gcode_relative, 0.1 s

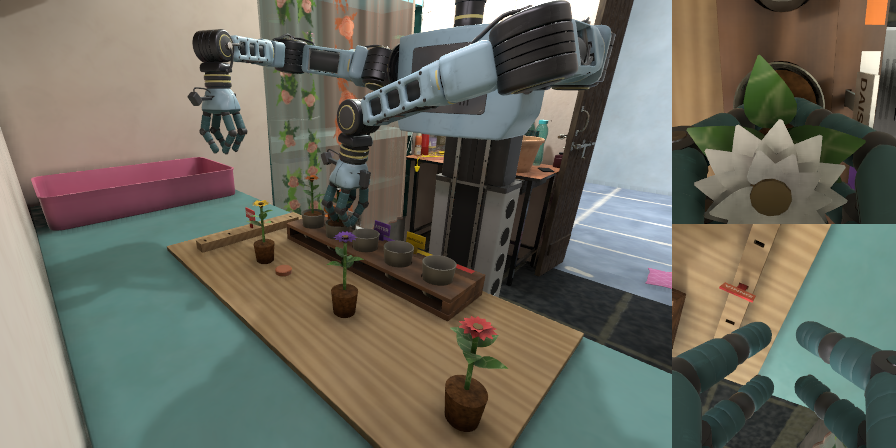R 490 -367 238, 0 0 -100, 42 -91 0, 13, tips 19 -15 131, 19 15 131, -19 14 131, -19 -14 131. L 366 -71 103, 0 -18 -98, -100 0 0, 3, tips 19 7 131, 19 -12 131, -19 -6 131, -19 7 132. Base. Camera 869 454 368, -63 -69 -36, -74 67 0

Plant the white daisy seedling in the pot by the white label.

T1 G91 G1 X0.0 Y0.0 Z0.0 A0.0 B0.0 C0.0 S13.6
T2 G91 G1 X0.0 Y0.0 Z0.0 A0.0 B0.0 C0.0 S10.3
T2 M100 (thumb) 0.0 2.6 -0.1
T2 M100 (index) 0.0 -2.6 0.1
T2 M100 (middle) 0.0 -2.2 -0.2
T2 M100 (ring) 0.0 2.8 0.1
